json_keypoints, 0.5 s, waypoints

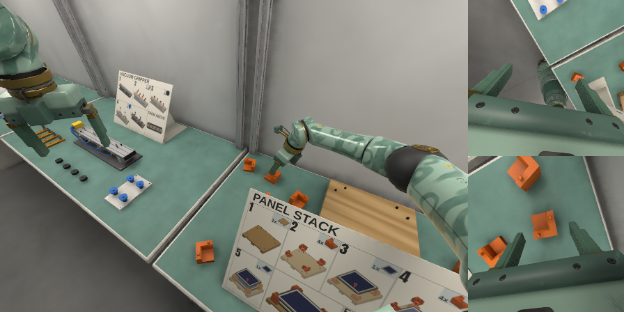R 601 -338 78, 26 15 -95, 53 -85 1, 76. L 522 225 363, 0 0 -100, 0 -100 0, 110. Base. Camera 119 -22 618, 72 -20 -66, -26 -96 0
{"right": {"points": [570.1, -356.1, 192.8, 575.3, -296.8, 78.0, 626.5, -378.4, 78.6]}, "left": {"points": [521.5, 225.7, 482.7, 522.1, 160.4, 362.9, 521.9, 290.4, 362.6]}, "base": [0.0, 0.0, 0.000]}

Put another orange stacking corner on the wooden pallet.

{"right": {"points": [566.1, -349.5, 135.5, 571.6, -290.2, 20.7, 622.8, -371.7, 21.4]}, "left": {"points": [521.2, 225.4, 482.9, 521.7, 160.2, 363.1, 521.5, 290.2, 362.8]}, "base": [0.1, 0.1, 0.000]}
